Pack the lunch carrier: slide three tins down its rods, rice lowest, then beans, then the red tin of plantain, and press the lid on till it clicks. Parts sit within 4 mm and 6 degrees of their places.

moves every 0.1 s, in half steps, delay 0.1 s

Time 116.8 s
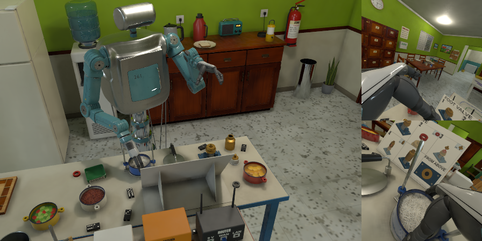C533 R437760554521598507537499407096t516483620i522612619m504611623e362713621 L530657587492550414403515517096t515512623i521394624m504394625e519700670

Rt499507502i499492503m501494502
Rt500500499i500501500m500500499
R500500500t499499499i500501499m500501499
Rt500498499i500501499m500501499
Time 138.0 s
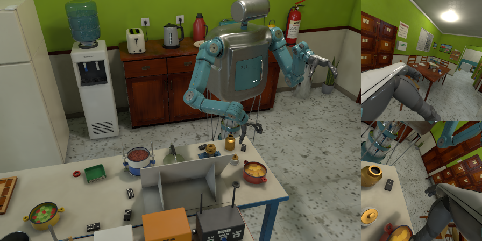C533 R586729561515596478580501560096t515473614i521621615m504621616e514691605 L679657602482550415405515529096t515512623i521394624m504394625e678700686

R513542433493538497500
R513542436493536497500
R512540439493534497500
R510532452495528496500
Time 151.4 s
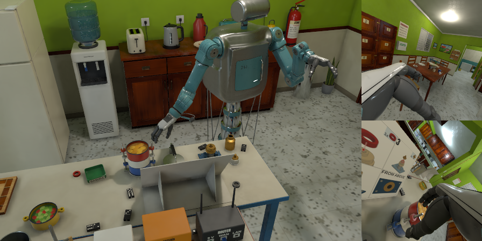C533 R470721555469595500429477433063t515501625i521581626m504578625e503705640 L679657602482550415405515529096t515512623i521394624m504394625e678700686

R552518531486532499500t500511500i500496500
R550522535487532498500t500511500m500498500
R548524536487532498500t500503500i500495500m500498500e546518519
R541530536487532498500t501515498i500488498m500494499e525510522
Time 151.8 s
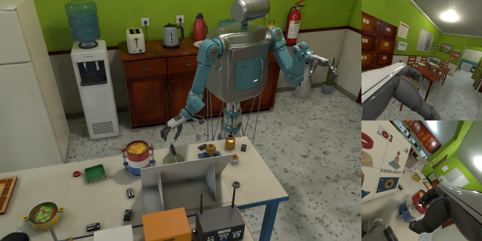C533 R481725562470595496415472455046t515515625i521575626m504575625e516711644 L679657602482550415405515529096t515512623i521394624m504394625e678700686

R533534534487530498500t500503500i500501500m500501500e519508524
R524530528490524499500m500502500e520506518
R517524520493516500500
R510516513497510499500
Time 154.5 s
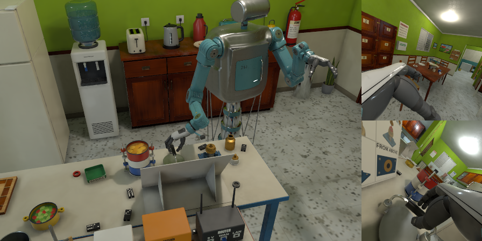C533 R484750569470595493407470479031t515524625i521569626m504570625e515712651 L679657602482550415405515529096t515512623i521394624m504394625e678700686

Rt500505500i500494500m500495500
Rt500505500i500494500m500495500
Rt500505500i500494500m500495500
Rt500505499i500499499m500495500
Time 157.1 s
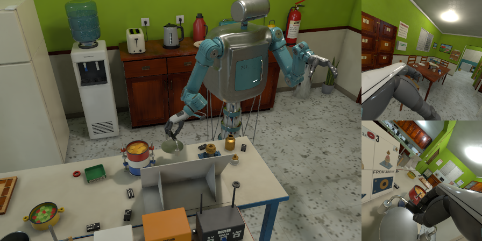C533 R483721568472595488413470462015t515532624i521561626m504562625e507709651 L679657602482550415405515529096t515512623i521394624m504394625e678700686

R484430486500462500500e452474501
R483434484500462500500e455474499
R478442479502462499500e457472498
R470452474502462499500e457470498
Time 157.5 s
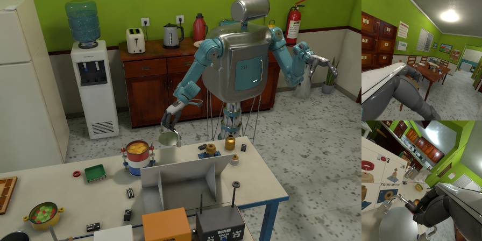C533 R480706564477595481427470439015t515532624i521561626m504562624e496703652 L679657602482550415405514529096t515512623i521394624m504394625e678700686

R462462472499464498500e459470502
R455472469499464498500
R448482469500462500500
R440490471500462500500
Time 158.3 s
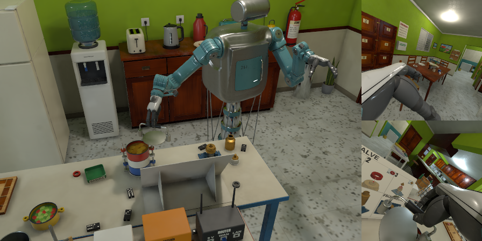C533 R459697553492596473471472409015t515532624i521561626m504562624e479689652 L679657602482550415405515529096t515512623i521394624m504394625e678700686

R429498503499464498500
R432498508499466498500
R445498510498472501500
R461498510498478501500
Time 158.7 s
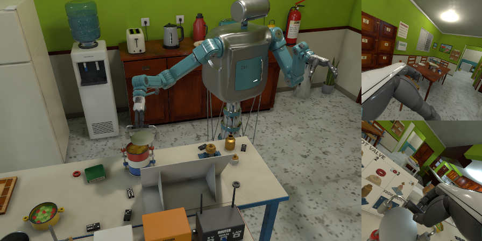C533 R444697553501596471495471404015t515532624i521561626m504562625e473681649 L679657602482550415405515529096t515512623i521394624m504394625e678700686

R476498507498486501500
R487498506501492502500
R493500504
hold
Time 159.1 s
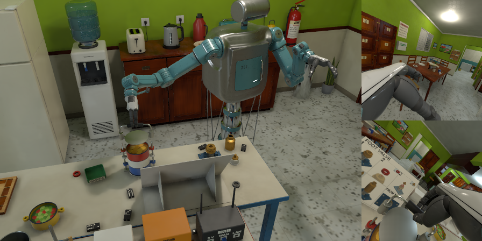C533 R438696554504596471507471405015t515532624i521561626m504562625e471677646 L679657602482550415405515529096t515512623i521394624m504394625e678700686

hold
hold
hold
R500516500497500499500
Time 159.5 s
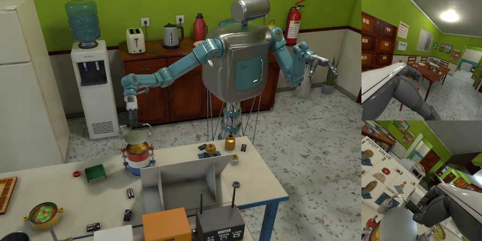C533 R437696555503596471507471405015t515532624i521561626m504562625e471677646 L679657602482550415405515529096t515512623i521394624m504394625e678700686

R500532500
R498534501
R498524501
R500520500
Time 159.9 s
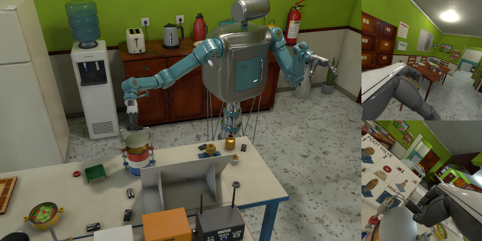C533 R437702555504595470507470405015t515532624i521561626m504562625e473679647 L679657602482550415405515529096t515512623i521394624m504394625e678700686

R502520499
R500524500
R500526500
R500528500
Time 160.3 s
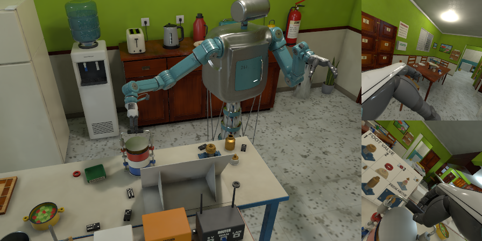C533 R437707555503595470507470405015t515532624i521561626m504562625e474681647 L679657602482550415405515529096t515512623i521394624m504394625e678700686

R500526500
R500516500
R501506502
hold
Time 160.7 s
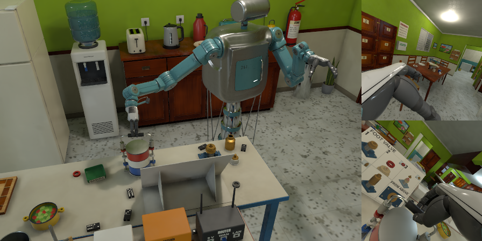C533 R437712555504595470507470405015t515532624i521561626m504562625e475683646 L679657602482550415405515529096t515512623i521394624m504394625e678700686

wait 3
Rt502524491i500483493m500494498
Rt503530487i499479491m500492497
R500506500
R500510500t504530487i499478491m501491497
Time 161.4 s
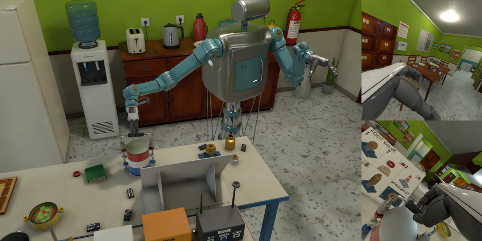C533 R437712555503595470507470405014t515532624i521561626m504562625e475683646 L679657602482550415405515529096t515512623i521394624m504394625e678700686

R500514500
R500520500500498500500
R500524500
R500528500502500499500
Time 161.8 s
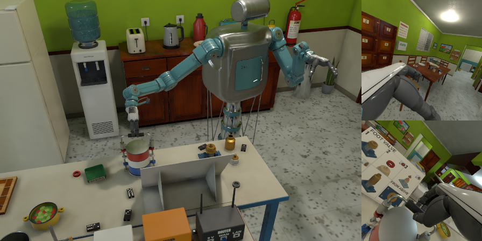C533 R437712555503595469508469405014t516533624i524561626m505562625e475683646 L679657602482550415405514529096t515512623i521394624m504394625e678700686

hold
hold
hold
hold
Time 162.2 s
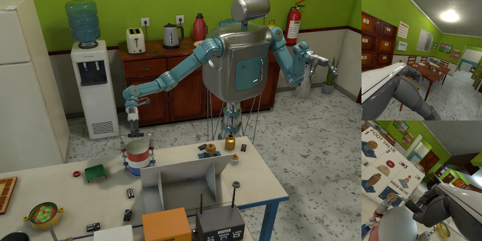C533 R437712555503595468507468405014t516533624i524561626m505562625e476683646 L679657603482550415405514529096t515512623i521394624m504394625e678700686

R502520499
R502514499
R502510499
R502504499
R502498499
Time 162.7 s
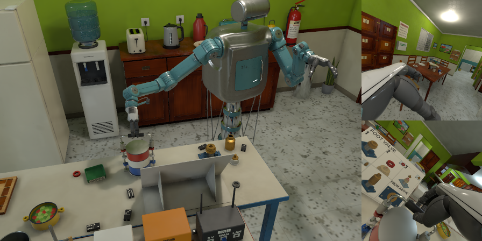C533 R437712555503595469507469405014t517533624i524561626m505562625e475683646 L679657602482550415405515529096t515512623i521394624m504394625e678700686

R502494499
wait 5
Rt501516495i497489496m500495498
Rt500501500i500500501m500500501
Rt500499500i501501500m500501500
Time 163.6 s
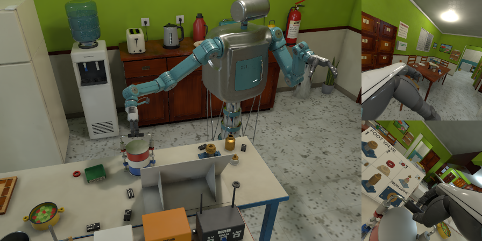C533 R437712555504595470507470405015t516531625i524561626m505562625e475683646 L679657602482550415405515529096t515512623i521394624m504394625e678700686

Rt500499500i501502500m500502500
Rt500499499i500502499m500503499
Ri500503500m500503500
Rt500493499i499509499m500508500
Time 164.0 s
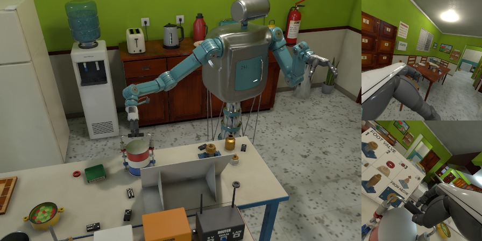C533 R437711554504595470507469405020t516529625i525563626m505564625e475683646 L679657602482550415405515529096t515512623i521394624m504394625e678700686

Rt500486499i498513499m500513500
Rt499487500i498513500m499512500
Rt499493500i498508500m499507500
hold
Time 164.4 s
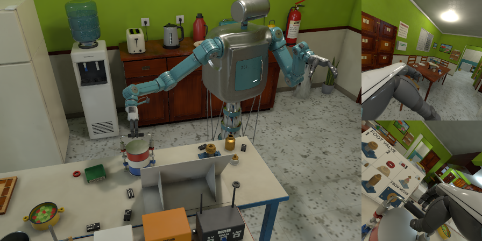C533 R437711555504595470507469405046t516516624i523577625m504577625e475683646 L679657602482550415405515529096t515512623i521394624m504394625e678700686

hold
R500488504i499500500
R499464510
R498442515
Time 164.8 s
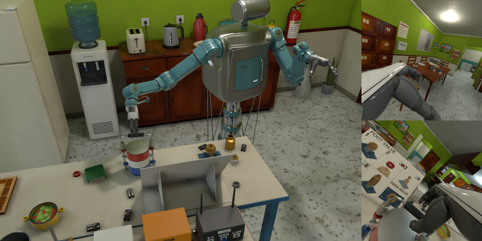C533 R437709555504595470507469405048t515515624i521578625m504578625e475683646 L679657602482550415405515529096t515512623i521394624m504394625e678700686

R499426514
R498418513
R499418510
R500434507
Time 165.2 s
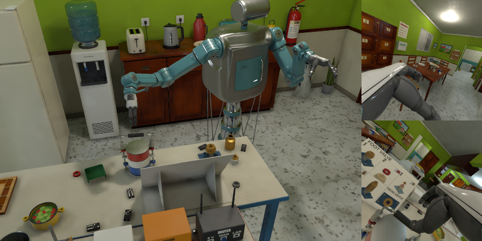C533 R437693558503595469507469405048t515515624i521578625m504578625e472678649 L679657602482550415405515529096t515512623i521394624m504394625e678700686

R500454504
R499476503
R498490501
hold
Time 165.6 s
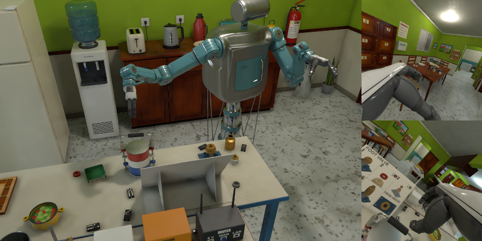C533 R437685559504595470507469405048t515515624i521578625m504578625e470675648 L679657602482550415405515529096t515512623i521394624m504394625e678700686

hold
hold
hold
hold
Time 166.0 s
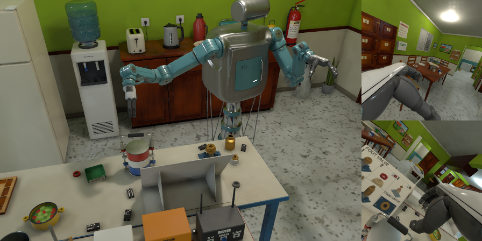C533 R437685559504595470507469405048t515515624i521578625m504578625e470674648 L679657602482550415405515529096t515512623i521394624m504394625e678700686

hold
hold
hold
hold
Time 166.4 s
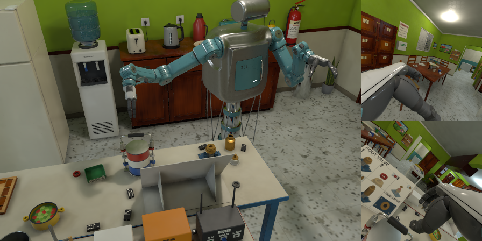C533 R437685559504595470507469405048t515515624i521578625m504578625e470674648 L679657602482550415405515529096t515512623i521394624m504394625e678700686

done
